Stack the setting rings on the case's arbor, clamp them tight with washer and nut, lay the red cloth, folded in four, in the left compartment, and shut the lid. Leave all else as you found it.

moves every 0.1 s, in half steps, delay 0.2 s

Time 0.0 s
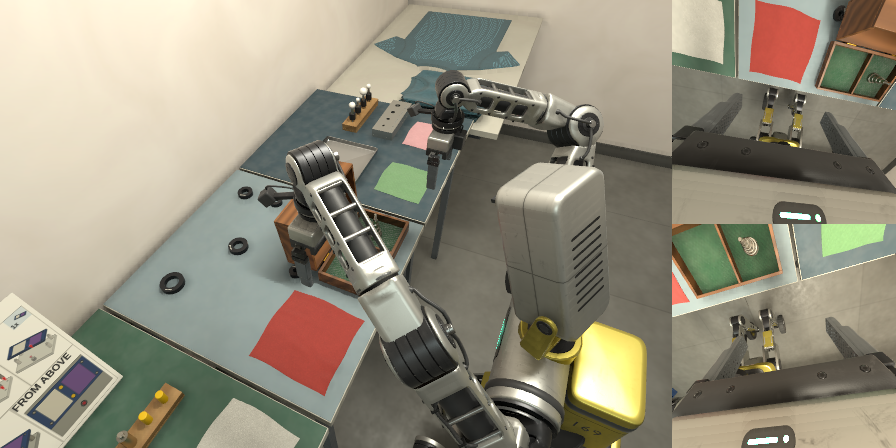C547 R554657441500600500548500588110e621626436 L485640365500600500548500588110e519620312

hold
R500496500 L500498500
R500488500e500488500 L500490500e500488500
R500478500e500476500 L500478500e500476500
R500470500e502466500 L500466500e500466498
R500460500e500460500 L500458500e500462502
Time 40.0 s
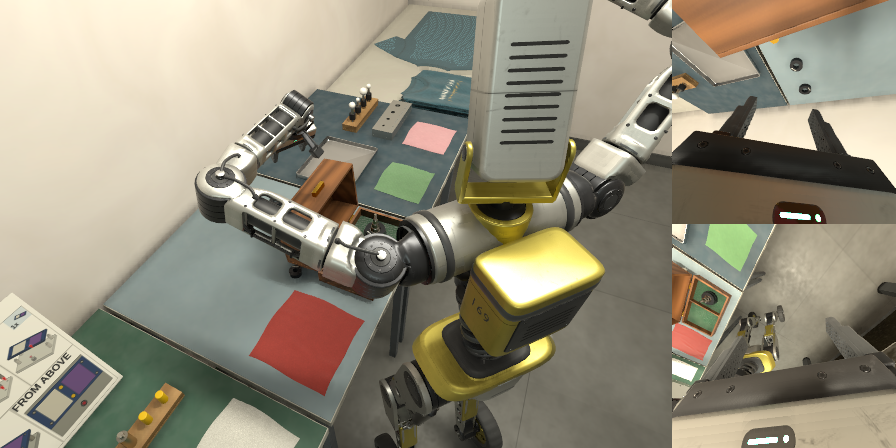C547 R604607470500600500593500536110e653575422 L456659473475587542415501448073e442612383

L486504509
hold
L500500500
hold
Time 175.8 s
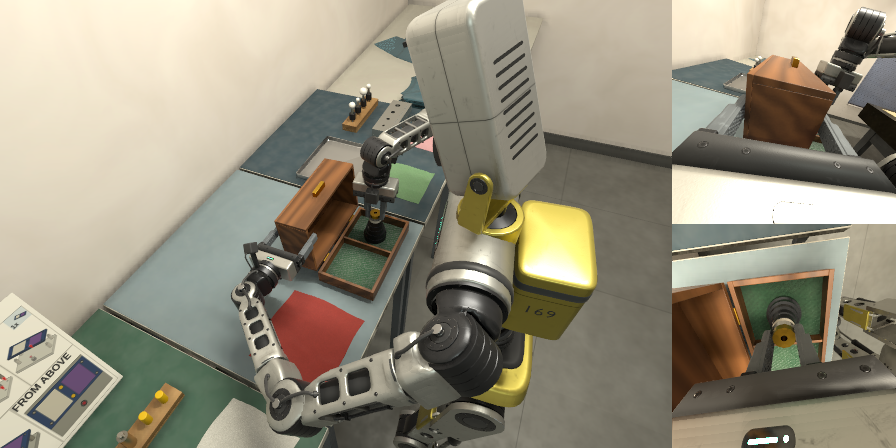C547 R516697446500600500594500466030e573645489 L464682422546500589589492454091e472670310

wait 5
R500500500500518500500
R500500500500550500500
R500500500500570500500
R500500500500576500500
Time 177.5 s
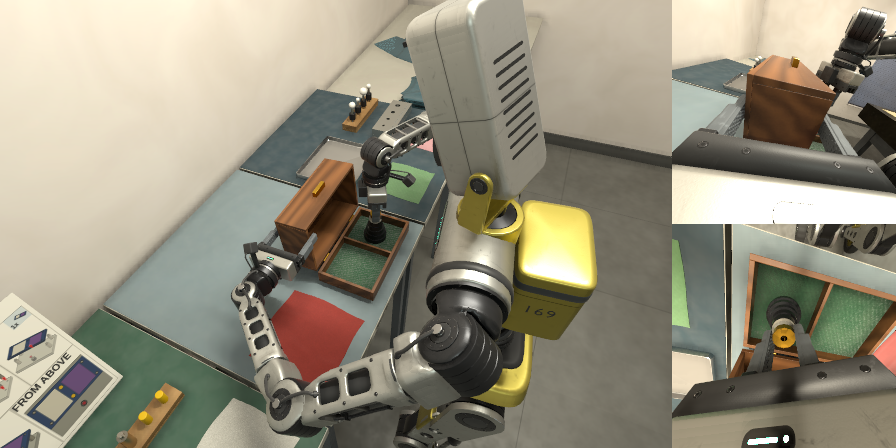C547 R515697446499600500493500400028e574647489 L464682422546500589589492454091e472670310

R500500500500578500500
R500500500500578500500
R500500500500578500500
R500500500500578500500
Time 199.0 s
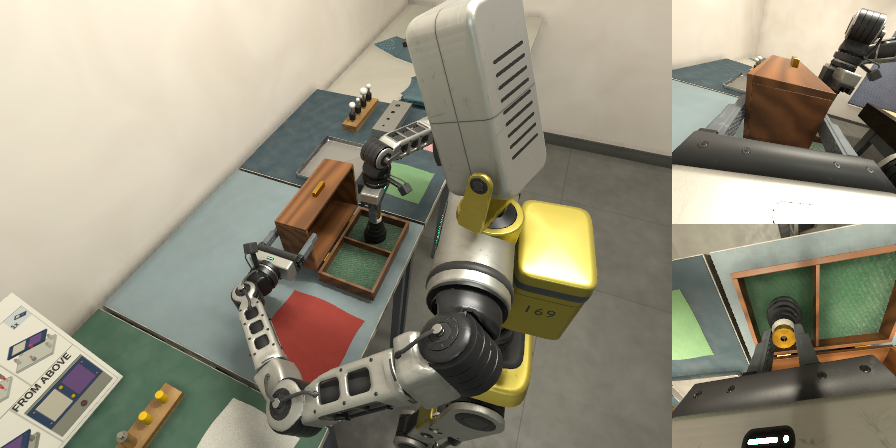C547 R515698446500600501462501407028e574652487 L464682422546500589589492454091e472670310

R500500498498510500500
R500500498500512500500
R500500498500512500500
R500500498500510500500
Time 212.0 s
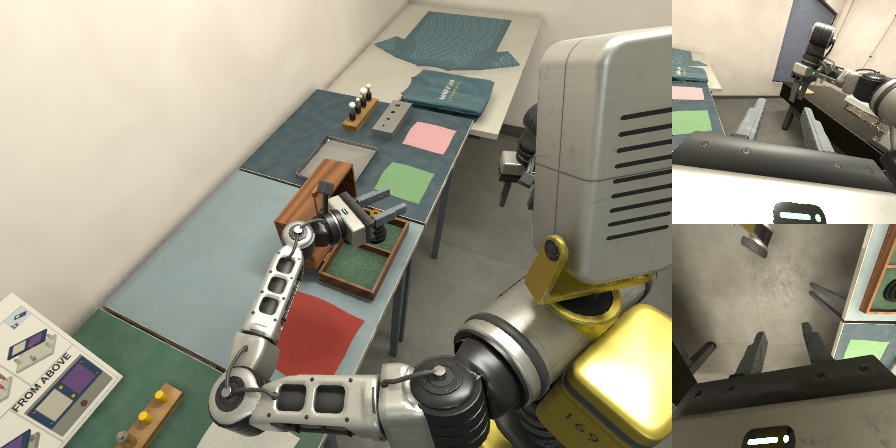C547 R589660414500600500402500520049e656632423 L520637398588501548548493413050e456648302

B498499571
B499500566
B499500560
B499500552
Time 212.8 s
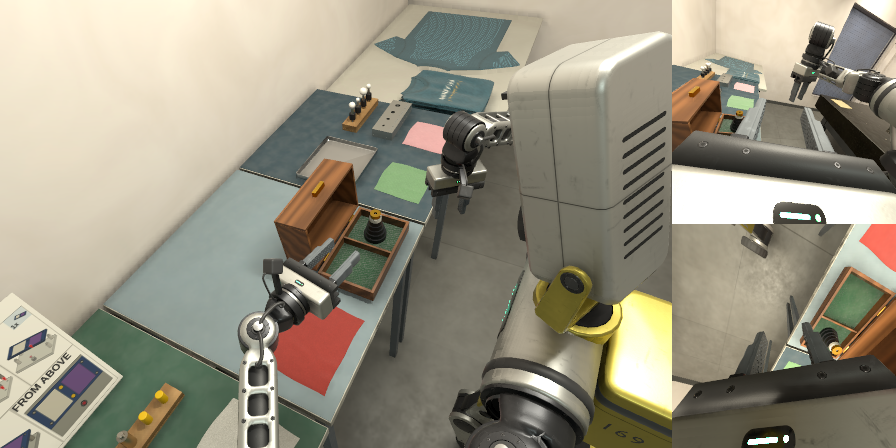C547 R552660409500600500402501481049e610632444 L494637368562501578578493438050e472648254

R502500500 L502500502
hold
hold
hold
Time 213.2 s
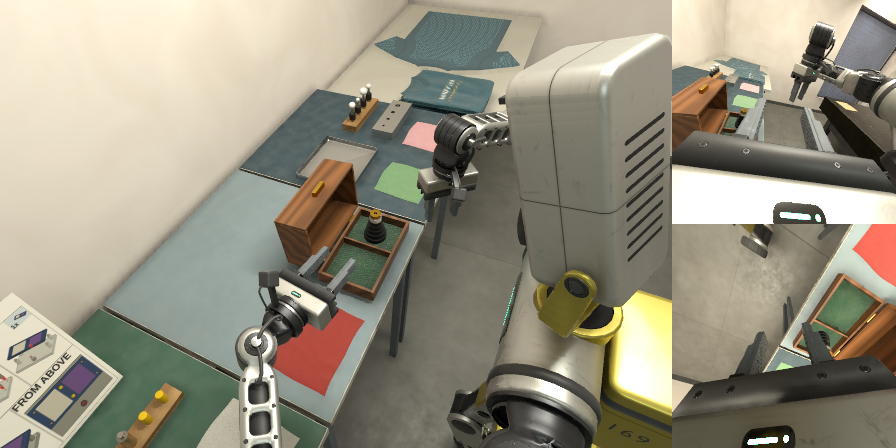C547 R549660408500600500403500477049e605632445 L493637365559501580580492441050e475648251

hold
L499498504502498500500
L493492511506496499500
L490484518511492498500e498502508
L484480527515486497500e496496507
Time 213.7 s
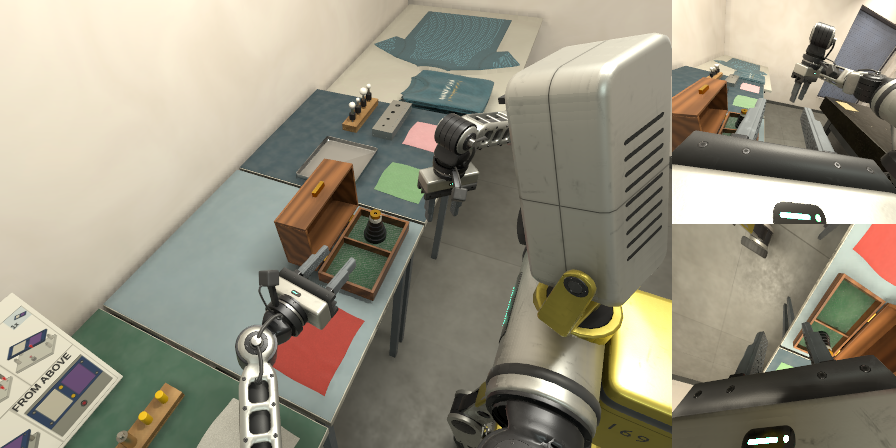C547 R549660408500600500403500477049e605632445 L493637365559500581581493441050e475648251

L476476533517480498500e495496511
L468476540516476500500e494498515
L461480544516470500500e494498517
L452488548514464501500e495500521
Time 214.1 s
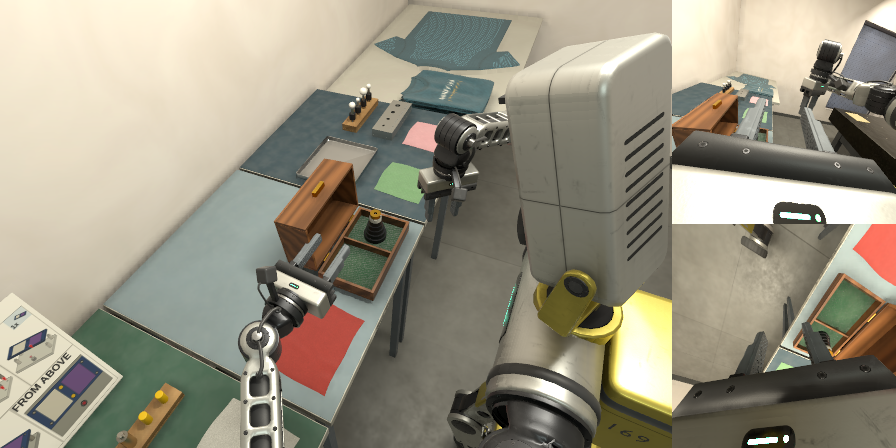C547 R549660408500600500403500477049e605632445 L489633371551491586586497449050e474648253

L445498551510460502500e494500525
L439512550501458504500e494498527
L437530549490456508500e494498527
L438550547479454510500
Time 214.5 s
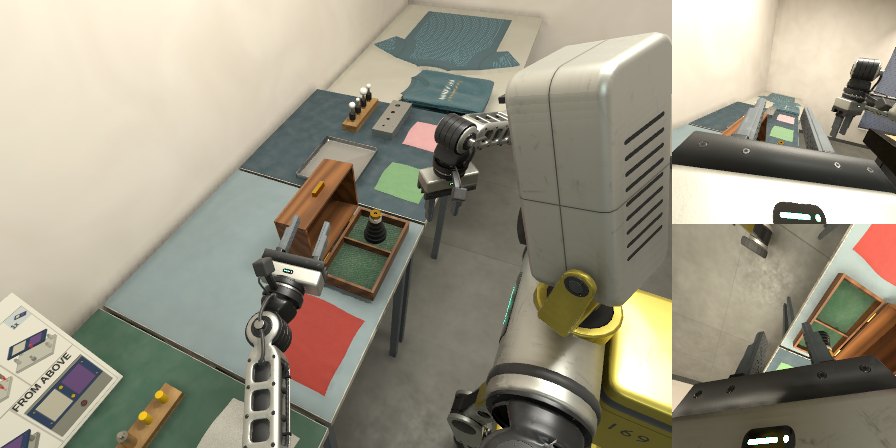C547 R549660408500600500403500477049e605632445 L480629380531482593595502469050e472648258

L445574543469458511500e495496532
L455594533458464515500e494494534
L468614521445472518500e496496536
L480622506436480520500e496494534
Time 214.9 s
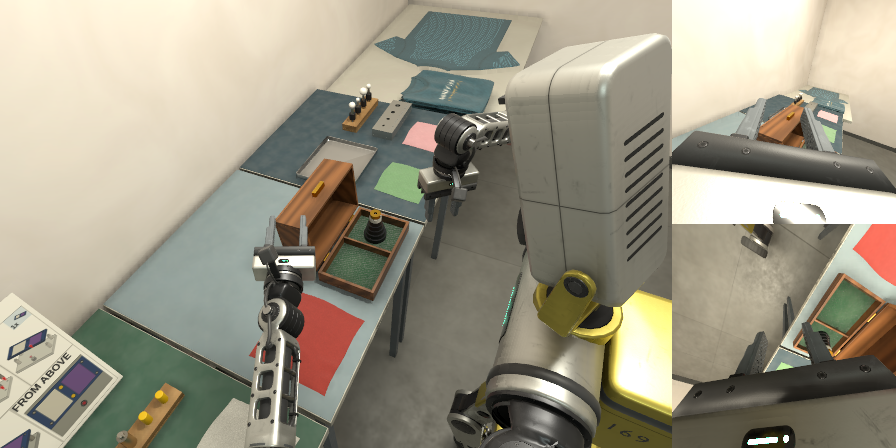C547 R549660408500600500403500477049e605632445 L466640392496496600600509505050e471647265

L485626486428488518500e496488534
L476624464425492515500e496486526
L464612441423496513500e497486522
L464600424424502509500e497484514
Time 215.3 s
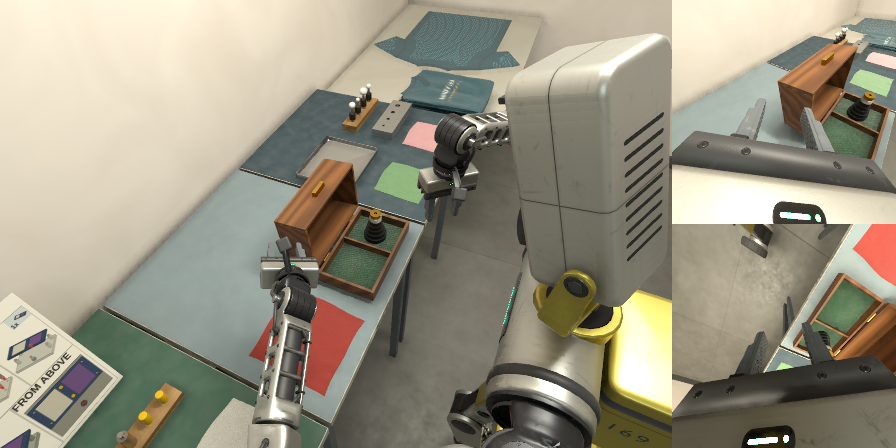C547 R549660408500600500403500477049e605632445 L460667394478540589595527512050e470646272

L474584418428508502500e497482514
L489568415433512497500e497486512
L502550418438518492500e499490514
L510538422445520487500
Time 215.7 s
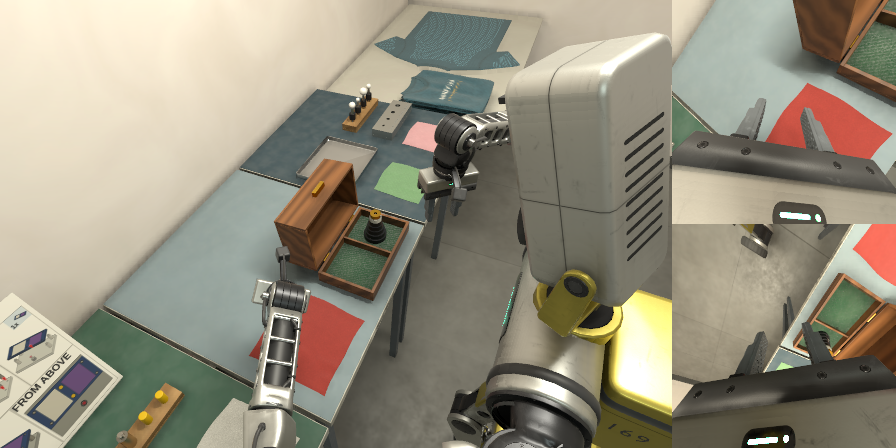C547 R549660408500600500403500477049e605632445 L453690378474580554593535492050e470642276

L514524429454520485500
L518514440460520485500
L518506451469518485500
L515504462476514486500
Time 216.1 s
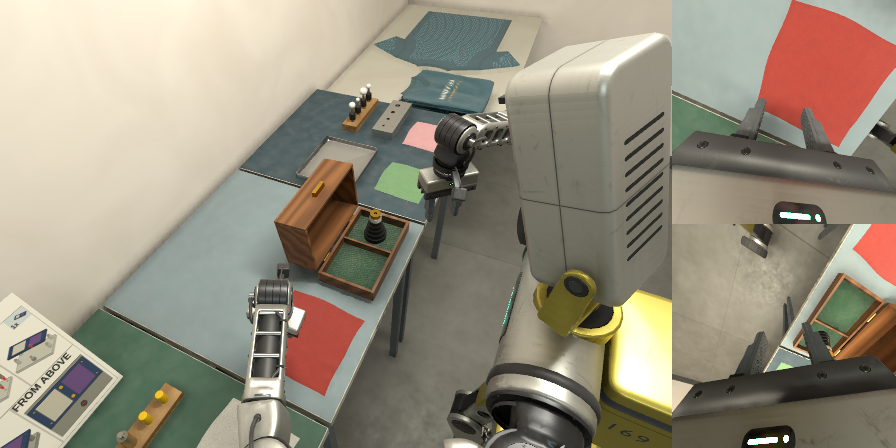C547 R549660408500600500403500477049e605632445 L455698361487597520592519466050e469640278

L511502472484510490500
L506500483491508494500
hold
L500498500498500500500
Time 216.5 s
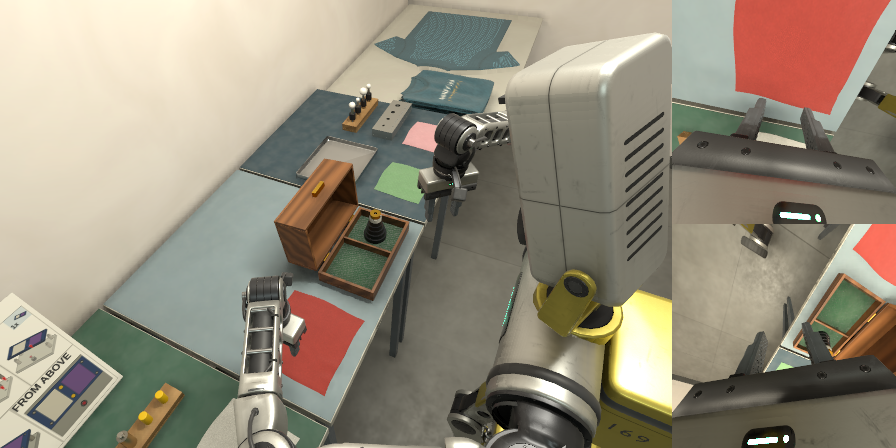C547 R549660408500600500403500477049e605632445 L458700352499600502588502453050e469639280

hold
L500500500
hold
R493500494500494500500
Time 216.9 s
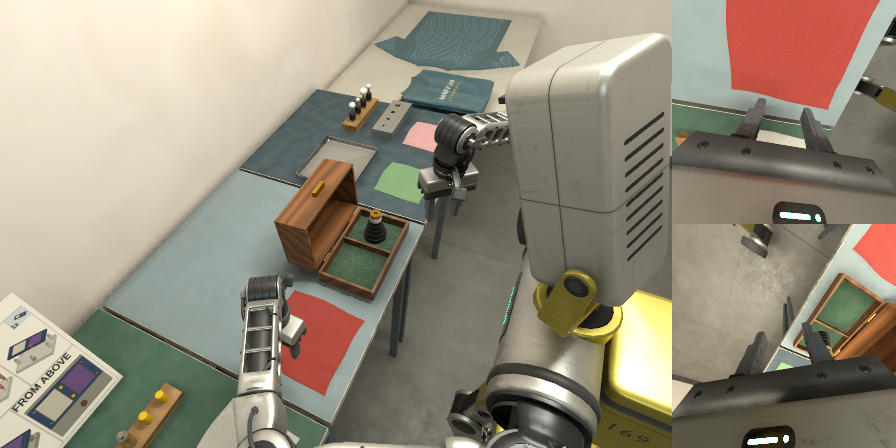C547 R549660408500600500403500477049e605632445 L459699351500600500588500452050e469638280

R484502488500484500500e481494504
R476502480500474500500e465486502
R469502472500466500500e458484505
R466506472500464500500e451486501
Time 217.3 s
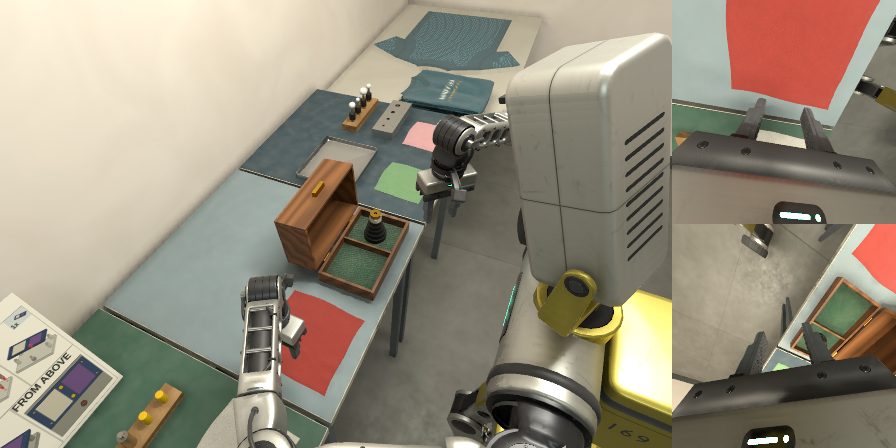C547 R547661407500600500404500472049e603631445 L459699351500600500588500452050e469639280

R465508473500464500500e449494499
R465508473500464500500e455490498 Le500498500
R465508475500464502500e458486494
R465510475500464500500e456496496
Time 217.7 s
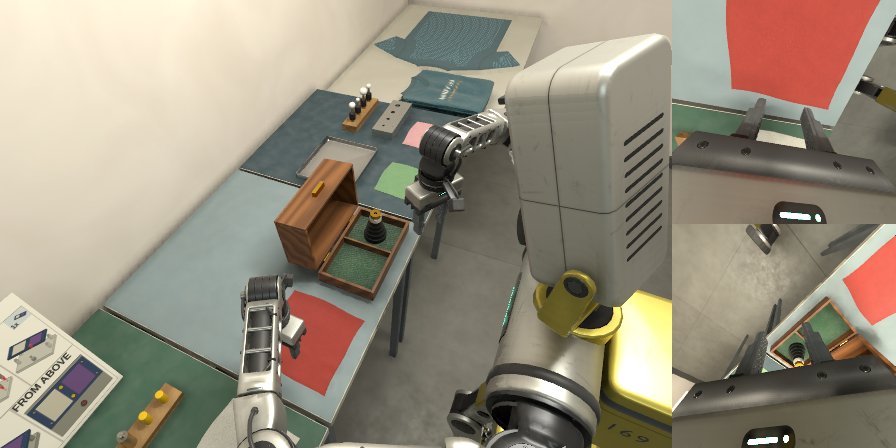C547 R540662401501600501415501447049e592629445 L459699351500600500588500452050e469639280

R464512477498464500500
R464514479498464500500
R464516479500462500500e459502493
R463514481500464502500e464488488
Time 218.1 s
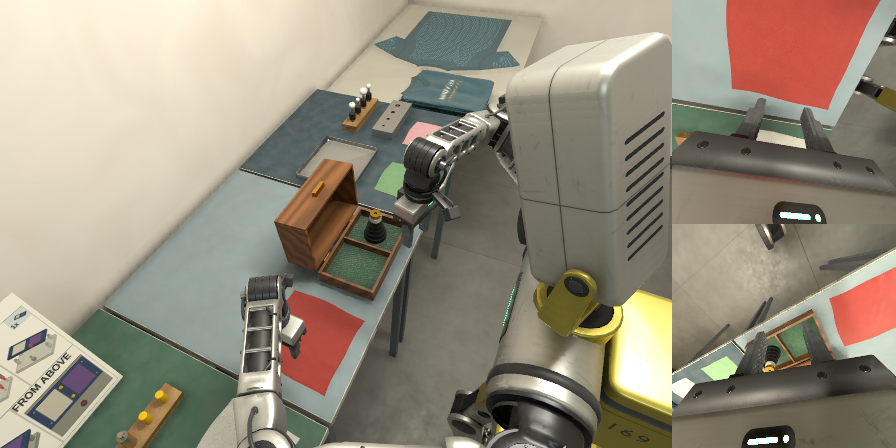C547 R532664395501600500433501426049e582628444 L459699351500600500588500452050e469638280

R463514483500464502500e469488491
R465516484500464502500e465504490
R464516486500464500500e464510488
R464516488500464500500
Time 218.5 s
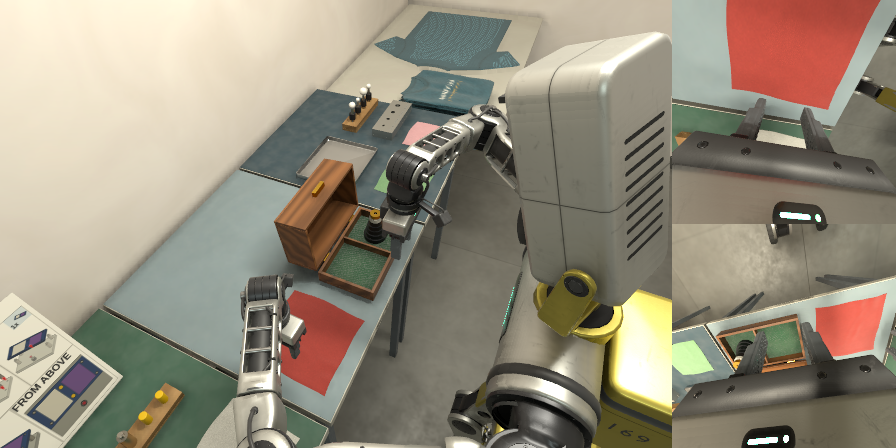C547 R524667391500600500457500410049e574627442 L459699351500600500588500452050e469638280

R464516488500464502500
R464516488500464500500
R463518490500464500500
R463518491500464502500
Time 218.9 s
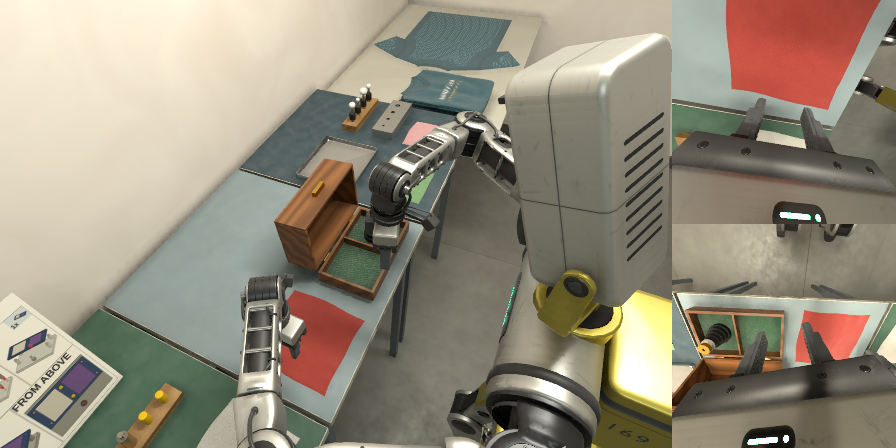C547 R516671388500600500484500401049e566629439 L459699351500600500588500452050e469638280

R465518492500464502500
R465522492500464500500
R463524493500462500500
R462526495500462500500
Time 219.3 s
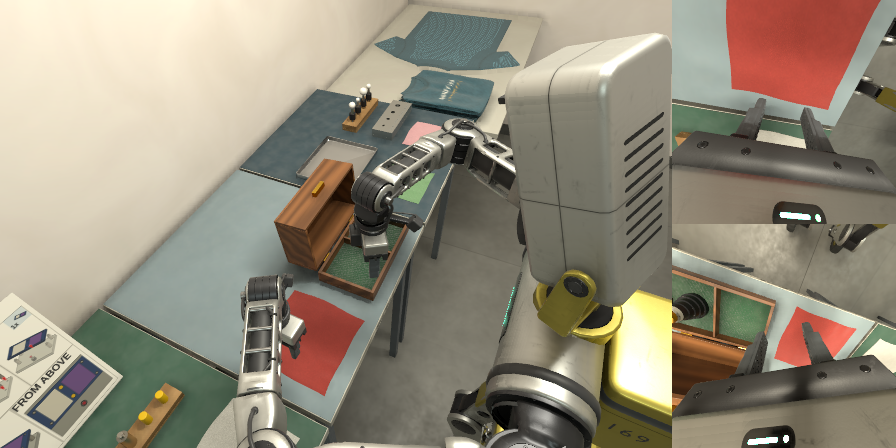C547 R509674386500600500509500400049e559631436 L459699351500600500588500452050e469638280

R462526495500464502500
R460528497500464502500
R459530499500464500500
R459532499500464500500
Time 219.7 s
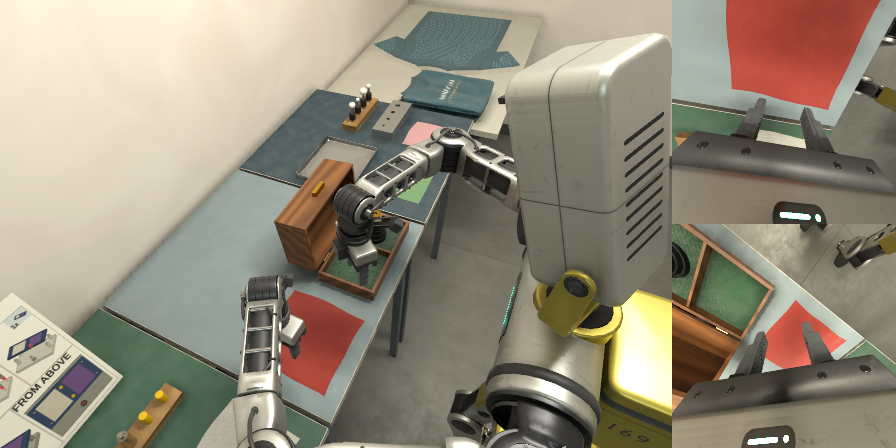C547 R499681385500600500540500408049e554633432 L459699351500600500588500452050e469638280

R459534501500464502500
R461534501500464502500
R460534503500464500500
R460536505500464500500
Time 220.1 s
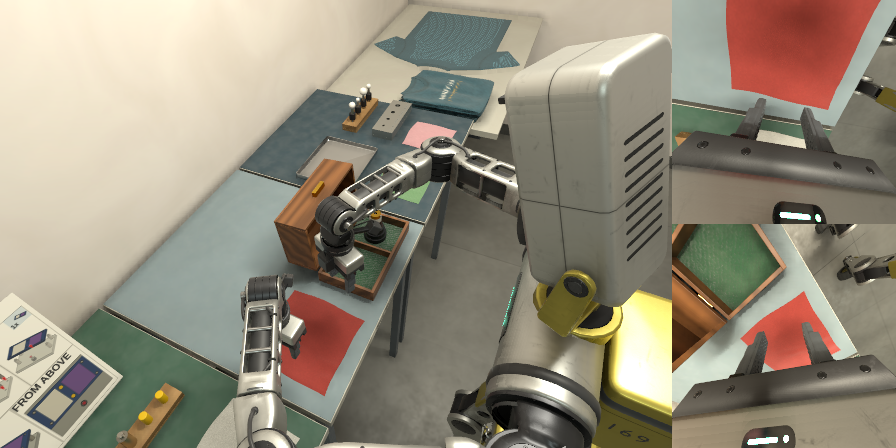C547 R490688385500600500564500423049e548636427 L459699351500600500588500452050e469638280

R460538505500464502500
R466532505502470502500
R477522503502478500500
R487510503500488500500
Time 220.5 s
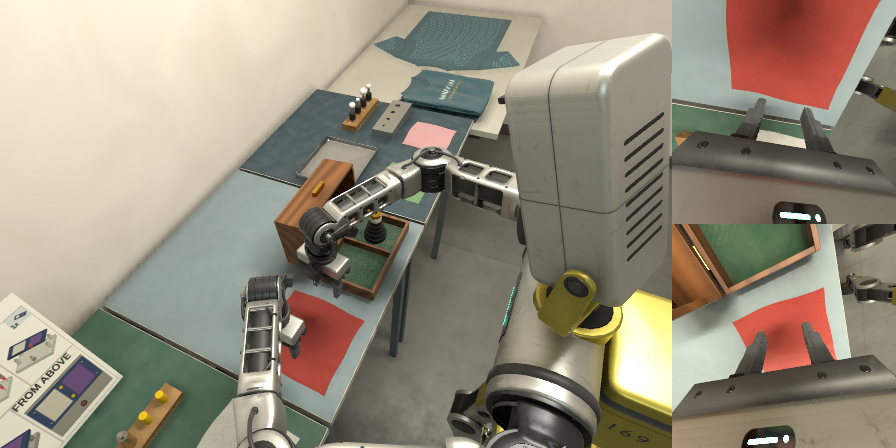C547 R481696386500600500582499443049e544639422 L459699351500600500588500452050e469638280

hold
R500500500
hold
hold
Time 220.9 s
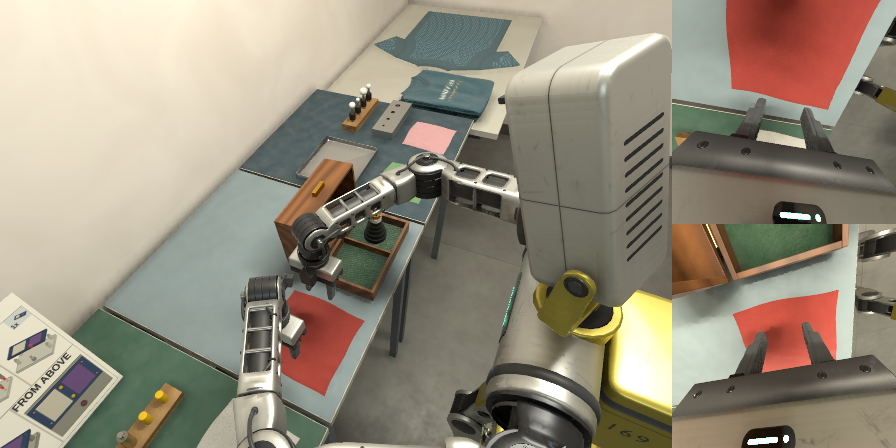C547 R478699386500600500588500453049e542640420 L459699351500600500588500452050e469638280

R500516500 L500516500
R502534500 L500534500
R502548500 L500548498
R503556503 L502556498
R504562501 L500562498
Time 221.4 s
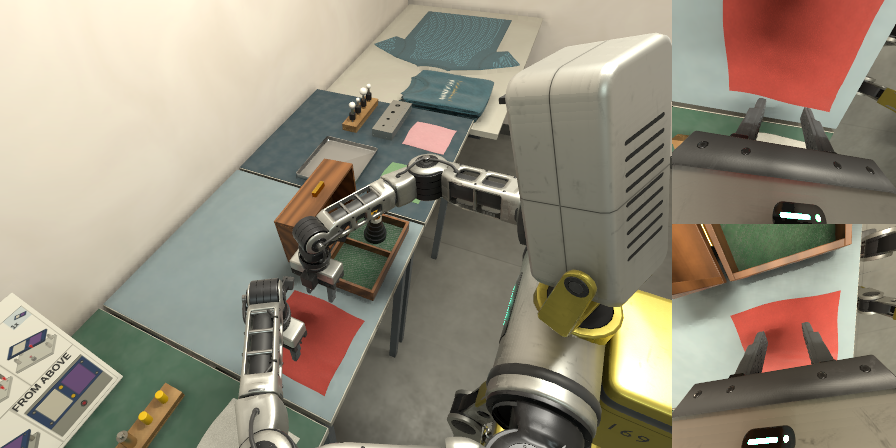C547 R478702386500600500588500452049e542642420 L459702351500600500588500452050e470640280

R502558500 L500560498
R502546500 L500544498
R500530500500500502500 L500528500
R500514500 L500514500
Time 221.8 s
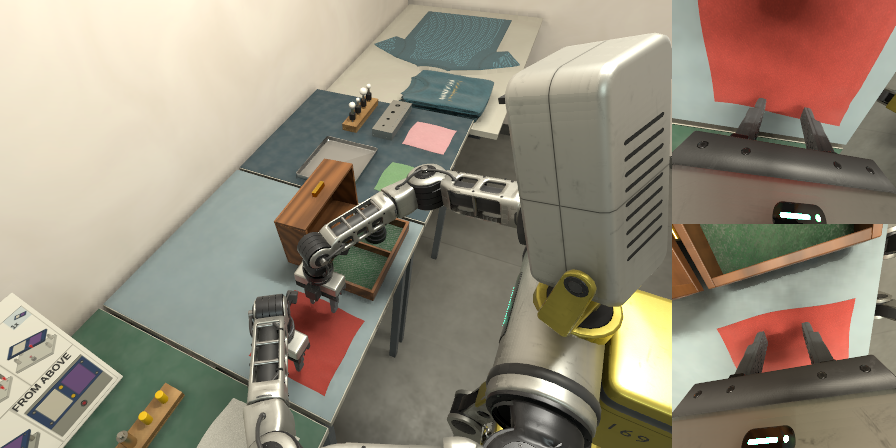C547 R479716386501600500588500452049e542648418 L459716351500600499588500452050e471647281

hold
hold
hold
R500502500 L500500500
